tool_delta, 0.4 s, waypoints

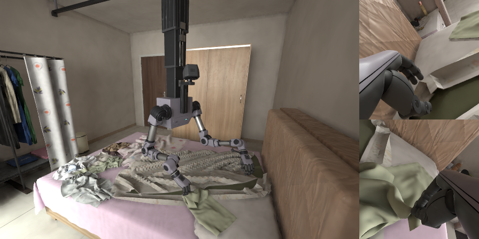R 52 753 883, 12 99 0, 85 -10 -51, 0, tips 11 43 122, 20 41 122, 5 52 128, -11 47 122, -28 49 110. L 520 699 1042, 1 100 -10, -9 10 99, 45, tips 15 -17 125, 23 -77 125, 5 -77 125, -13 -77 121, -34 -78 110. Base. Camera 1380, 0 25 97, 100 -1 0

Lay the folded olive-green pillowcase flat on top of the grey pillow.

R500499501500500500500t509526487i499488493m500485492r499501500l500501499 L501501500500500500499t500500500i500501500m500500500r500500500l500500500 B535516359
